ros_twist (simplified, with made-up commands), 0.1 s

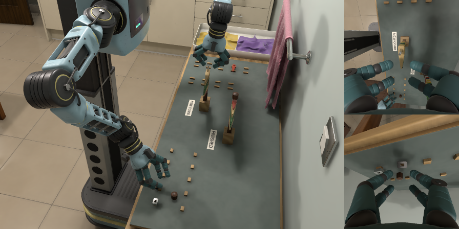R 304 -387 61, 63 -13 -77, 20 98 0, 33, tips 18 -25 131, 19 24 131, -19 25 131, -19 -25 131. L 369 50 249, -10 -1 -99, 99 5 -10, 27, tips 19 21 109, 19 -22 109, -19 -21 110, -19 21 109. Base. Camera 527 -1064 976, -20 73 -66, 96 27 2

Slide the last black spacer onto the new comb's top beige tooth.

right_twist: {linear: {x: 0.011, y: -0.003, z: -0.027}, angular: {x: -0.07, y: -0.18, z: 0.02}}
right_gripper: {position: 0.033}
right_thumb: {thumb_x: 0.000, thumb_y: 0.000, thumb_z: 0.000}
right_index: {index_x: 0.000, index_y: 0.000, index_z: 0.000}
right_middle: {middle_x: 0.000, middle_y: 0.000, middle_z: 0.000}
right_ring: {ring_x: 0.000, ring_y: 0.000, ring_z: 0.000}
left_twist: {linear: {x: 0.040, y: 0.188, z: -0.001}, angular: {x: 0.00, y: 0.00, z: 0.00}}
left_gripper: {position: 0.027}
left_thumb: {thumb_x: 0.000, thumb_y: 0.000, thumb_z: 0.000}
left_index: {index_x: 0.000, index_y: 0.000, index_z: 0.000}
left_middle: {middle_x: 0.000, middle_y: 0.000, middle_z: 0.000}
left_ring: {ring_x: 0.000, ring_y: 0.000, ring_z: 0.000}
cmd_vel: {linear: {x: 0.000, y: 0.000}, angular: {z: 0.00}}
